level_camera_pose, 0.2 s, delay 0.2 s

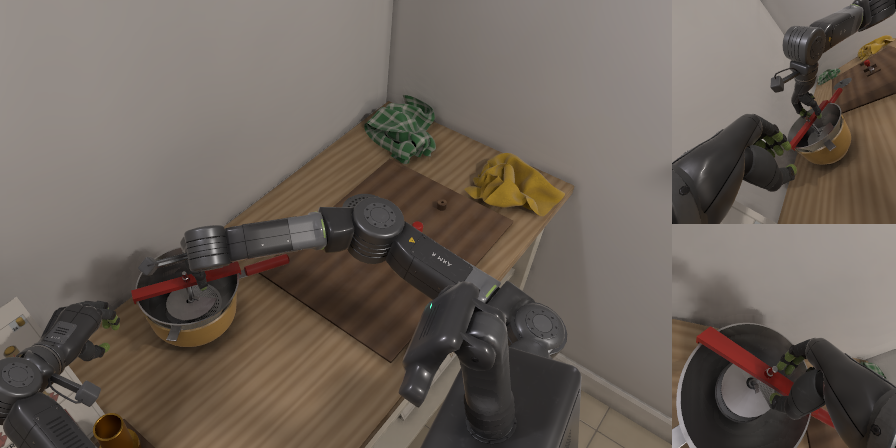R -275 986 810, -3 100 3, -37 -4 93, 36, tips 15 21 124, 24 72 125, 7 72 125, -10 40 62, -21 39 57. L -391 909 614, 11 88 45, -22 47 -86, 22, tips 15 -28 124, 21 -65 126, 4 -65 125, -12 -66 122, -28 -68 109. Base. Camera 1125, 0 72 70, 100 0 0
R431746453497600503463496593036t500500500i500500500m500500500r500500500l500500500 L402727403511588545478547414022t500500500i500500500m500500500r500500500l500500500 B500500500

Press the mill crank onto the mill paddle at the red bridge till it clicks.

R433738454498600503461496592035r500500503l501499502 Li500499499
